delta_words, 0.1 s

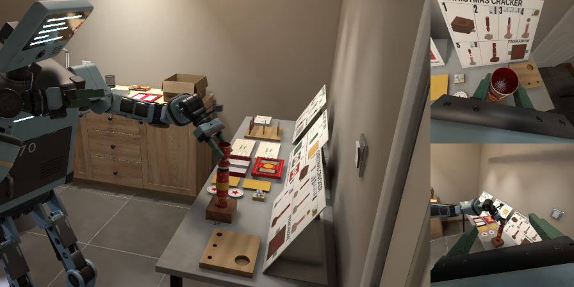R -329 269 949, 80 7 60, 57 -43 -70, 110. L 44 517 1161, 59 68 -43, -59 0 -81, 44. Camera 1561, 1 39 92, 100 -2 0

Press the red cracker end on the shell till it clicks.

R right 0 L left 1 down 8 close 10
